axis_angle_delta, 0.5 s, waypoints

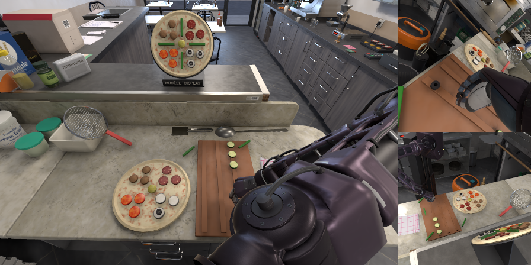R 164 -344 56, 0 0 -100, 76 66 0, 11, tips 13 27 105, 20 51 105, 5 50 105, -8 33 52, -18 33 46. Base. Head -48 44. Camera 103 -65 630, 48 -53 -70, -75 -67 0

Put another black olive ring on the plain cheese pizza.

position: 0.6 0.4 0.8; rotation: 0.75 0.64 -0.14 0.5; gripper: 0.0; thumb: 0.1 1.3 -0.4; index: -0.1 -0.7 -0.2; middle: 0.0 -0.7 -0.3; ring: 0.0 0.0 -0.3; little: 0.0 0.1 -0.2
base: 0.0 0.0 0.1
